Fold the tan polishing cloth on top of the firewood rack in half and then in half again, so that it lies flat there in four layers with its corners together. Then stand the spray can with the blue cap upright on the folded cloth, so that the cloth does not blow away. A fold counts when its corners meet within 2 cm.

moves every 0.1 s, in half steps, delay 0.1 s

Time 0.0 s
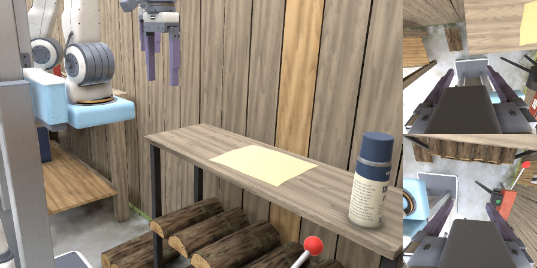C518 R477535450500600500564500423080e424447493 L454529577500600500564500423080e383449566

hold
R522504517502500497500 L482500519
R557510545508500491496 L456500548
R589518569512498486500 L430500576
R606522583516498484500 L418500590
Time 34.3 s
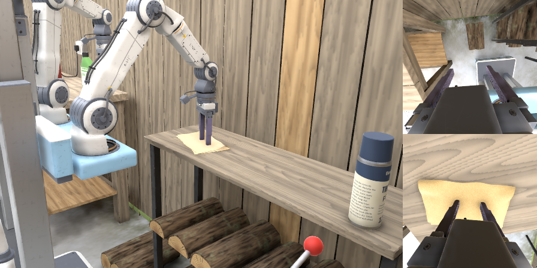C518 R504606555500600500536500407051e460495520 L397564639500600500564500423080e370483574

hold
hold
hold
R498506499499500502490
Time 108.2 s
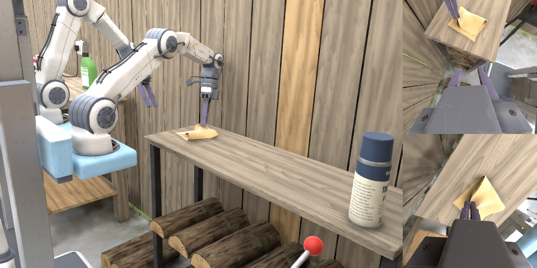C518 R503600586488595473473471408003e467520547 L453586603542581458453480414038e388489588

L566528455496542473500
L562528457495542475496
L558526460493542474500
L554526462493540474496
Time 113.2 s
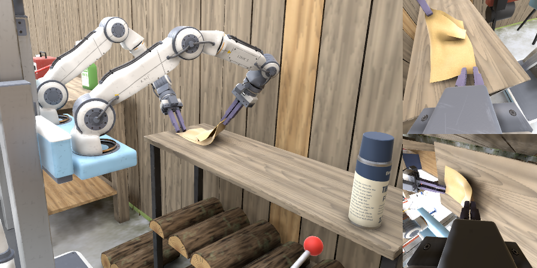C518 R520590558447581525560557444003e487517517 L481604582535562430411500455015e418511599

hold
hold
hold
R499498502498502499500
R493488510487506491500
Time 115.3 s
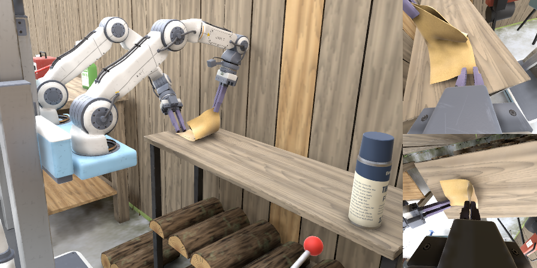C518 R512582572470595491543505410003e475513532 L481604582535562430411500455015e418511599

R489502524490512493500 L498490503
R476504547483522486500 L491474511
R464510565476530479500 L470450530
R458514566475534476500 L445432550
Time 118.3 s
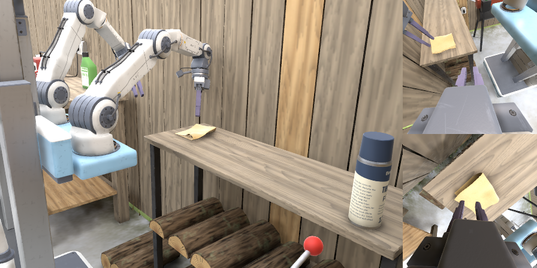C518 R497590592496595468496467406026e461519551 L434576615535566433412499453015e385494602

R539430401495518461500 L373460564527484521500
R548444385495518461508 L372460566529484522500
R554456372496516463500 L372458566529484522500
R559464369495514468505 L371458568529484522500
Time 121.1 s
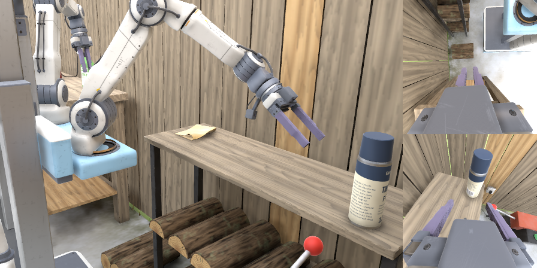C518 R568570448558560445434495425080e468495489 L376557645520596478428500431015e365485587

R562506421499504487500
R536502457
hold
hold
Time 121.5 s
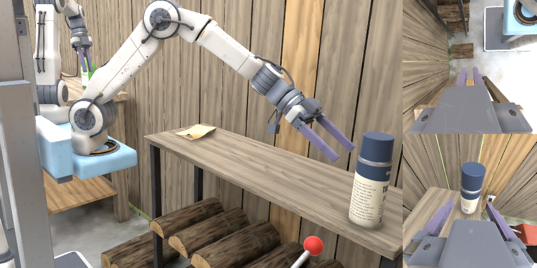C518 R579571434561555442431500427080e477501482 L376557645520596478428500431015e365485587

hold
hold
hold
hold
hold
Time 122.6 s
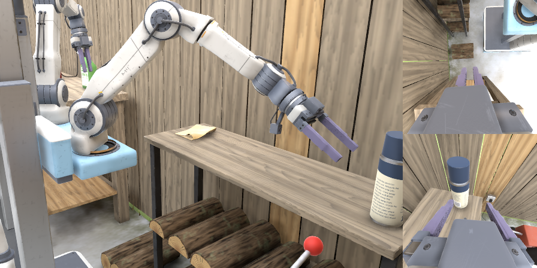C518 R581571433561554442431500427080e478502482 L376557645520596479428500431015e365485587

R585518502
R590520481
R585520458
R580520445
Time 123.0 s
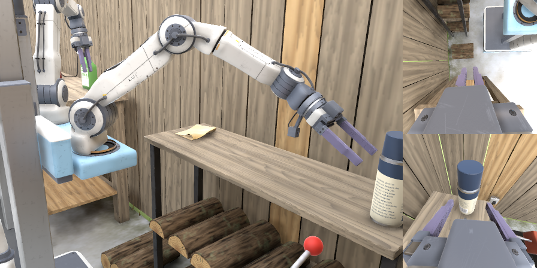C518 R595574432561555442431500427080e488513481 L376557645520596478428500431015e365485587

R577518436
R572516435
R551512452
hold
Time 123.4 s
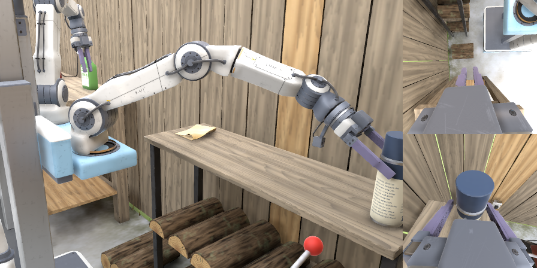C518 R607577422561555442431500427080e497529475 L376557645520596478428500431015e365485587

hold
R502498497498500499492
hold
hold
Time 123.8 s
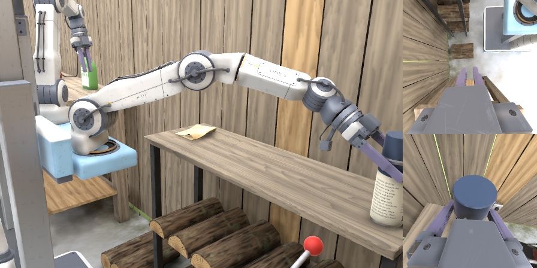C518 R608577421561554442431500427072e498531475 L376557645520596478428500431015e365485587

hold
hold
R499500502500500500460
R499500502500500500460
R499500502500500500490
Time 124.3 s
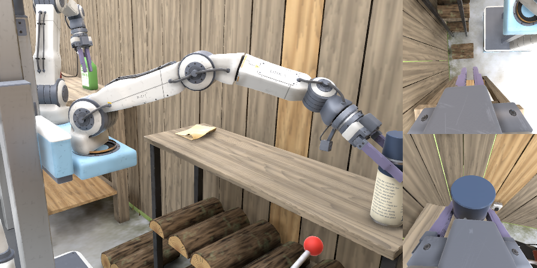C518 R608577421561554442431500427065e498531475 L376557645520596479428500431015e365485587

R500500500500500500490
R500500500500500500490
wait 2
R489482517
R476464537
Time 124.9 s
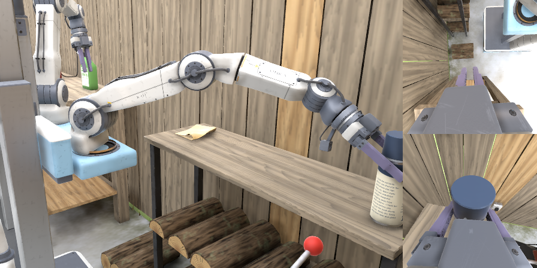C518 R608577421561554442431500427065e498531475 L376557645520596479428500431015e365485587

R454450568
R439446591
R425458609
R419464617
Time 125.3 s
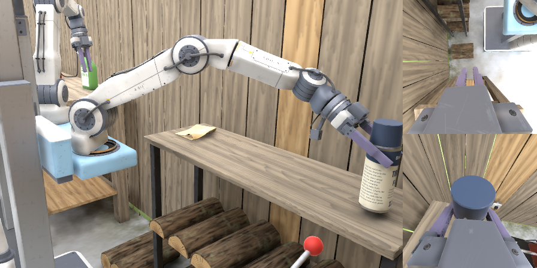C518 R600570432561554442431500427065e490515482 L376557645520596479428500431015e365485587

R416470619
R414476621
R416480622
R416482622
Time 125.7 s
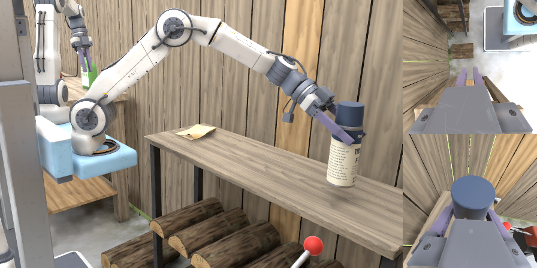C518 R587566452562554442432500427065e479502492 L376557645520596479428500431015e365485586

R416484622
R414486621
R414488621
R416488619
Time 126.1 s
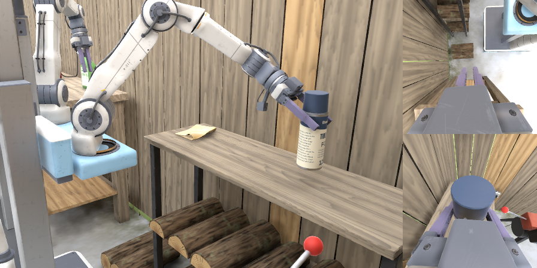C518 R575564469562554442432500427065e471496498 L376557645520596479428500431015e365485586

R416488622
R416490622
R416492622
R416494622
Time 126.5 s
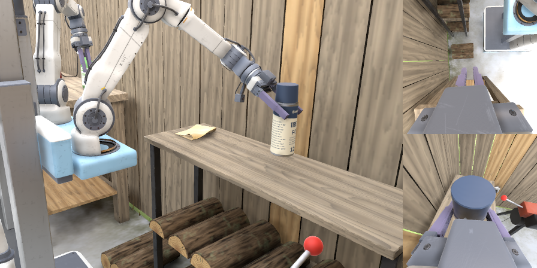C518 R561562489562554442432500427065e461492505 L376557645520596479428500431015e365485587

R416494622
R416494622
R416494622
R415496624
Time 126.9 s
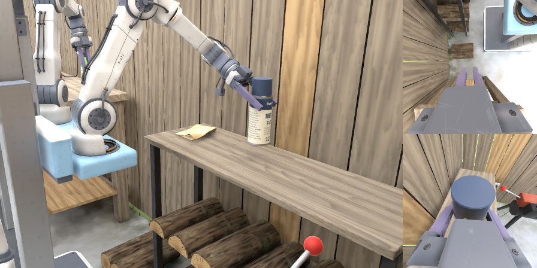C518 R546561512562554442431500427065e453490513 L376557645520596479428500431015e365485587

R415498624
R415498624
R415500624
R417500625
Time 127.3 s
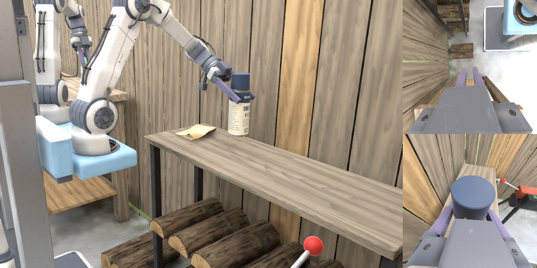C518 R532561532561554442431500427065e449492522 L376557645520596479428500431015e365485587

R415502624
R415504624
R415506624
R415508624
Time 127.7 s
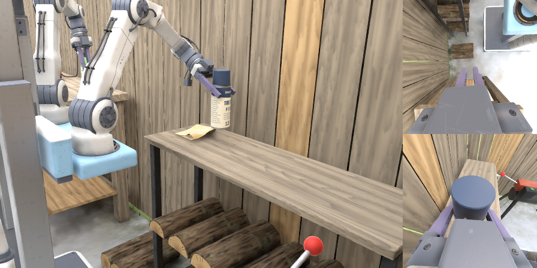C518 R520561549561554442431500427065e447495530 L376557645520596479428500431015e365485587

R416516622
R422522614
R444520580
R468512544
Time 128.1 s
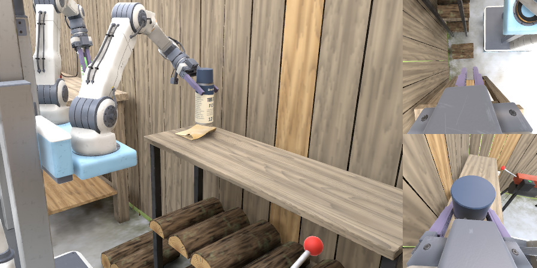C518 R506564569561554442431500427065e443502542 L376557645520596479428500431015e365485586

hold
hold
hold
hold
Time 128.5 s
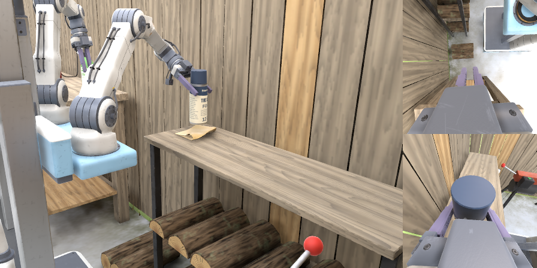C518 R502565575561554442431500427065e442505546 L376557645520596479428500431015e365485587

R502524501
R502546501
R500554500
R498542499
R498530499
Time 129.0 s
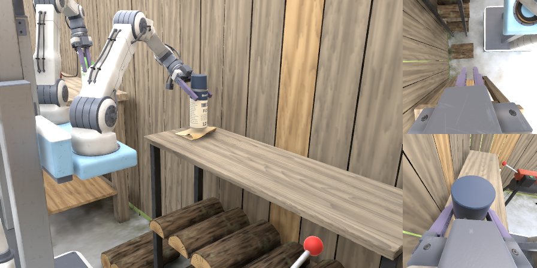C518 R503571575561554442431500427065e443507548 L376557646520596478428500431015e365485587

R500522500
R500516500
hold
hold
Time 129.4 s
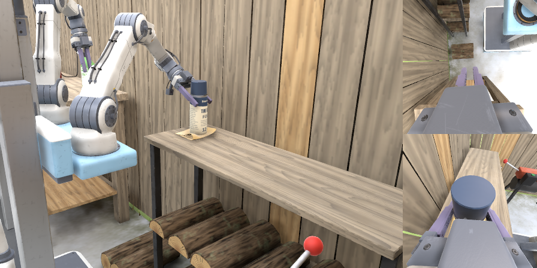C518 R502576575561554442431500427065e443508550 L376557645520596478428500431015e365485587

hold
R500504500500500500515
hold
R500502500
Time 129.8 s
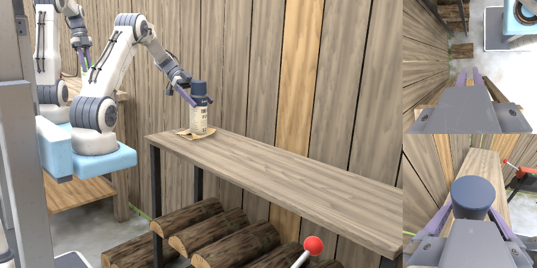C518 R502576575561554442431500427080e443508550 L376557645520596478428500431015e365485587

R481486518
R453466545
R427450569
R413442579
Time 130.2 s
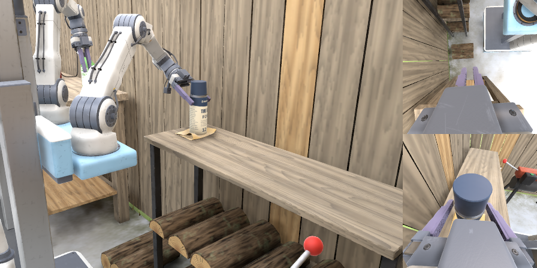C518 R498573579561554442431500427080e442509551 L376557645520596479428500431015e365485587

R412440581
R412440581
R432454563
R459474535
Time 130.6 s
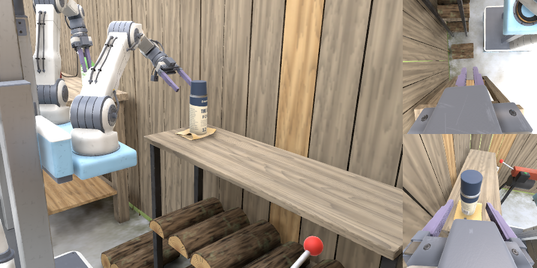C518 R484563593561554442431500427080e435514557 L376557645520596479428500431015e365485587

R485490512500500500500
hold
hold
hold
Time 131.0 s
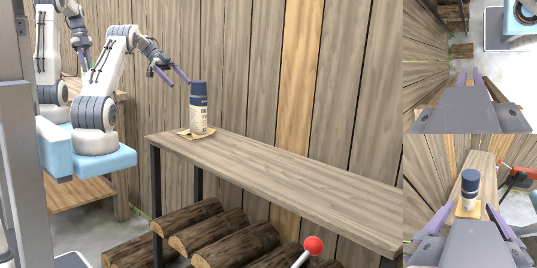C518 R480561595561554442431500427080e433518560 L376557645520596479428500431015e365485587

hold
hold
hold
hold
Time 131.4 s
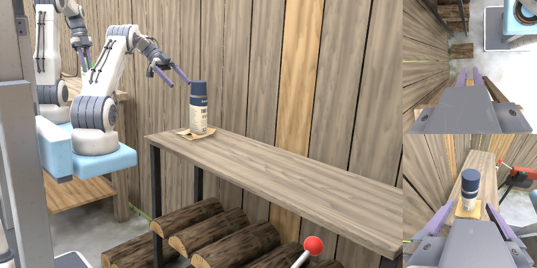C518 R481561595561554442431500427080e433518560 L376557645520596479428500431015e365485587

hold
hold
hold
hold
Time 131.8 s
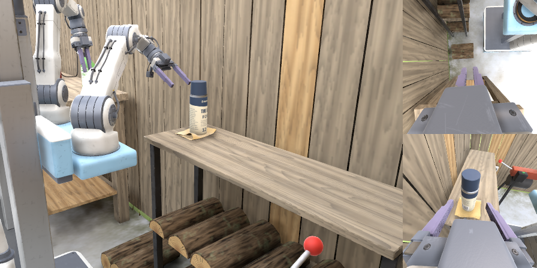C518 R481561595561554442431500427080e433518560 L376557645520596478428500431015e365485587

done
